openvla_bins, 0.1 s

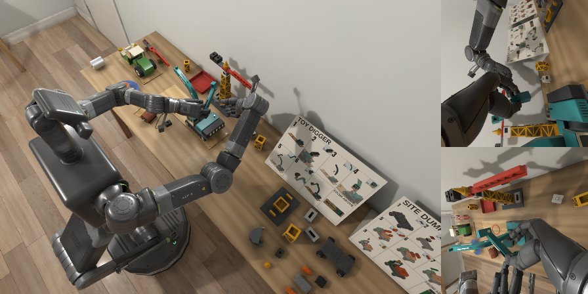R 0 -192 1105, -90 -15 40, 40 6 92, 40, tips 15 19 124, 24 75 125, 6 74 125, -10 40 66, -21 39 60. L -73 -159 1126, 51 -17 84, -84 -29 45, 12, tips 15 -34 124, 24 -61 125, 6 -60 125, -10 -42 56, -22 -42 51. Base. Camera 1138, 0 -49 -87

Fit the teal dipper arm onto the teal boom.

129 129 128 130 132 128 106 128 128 128 128 128 128 128 128 128 128 128 128 128 128 128 126 121 122 115 125 123 0 128 128 128 128 128 128 128 128 128 128 128 128 128 128 128 128 128 128
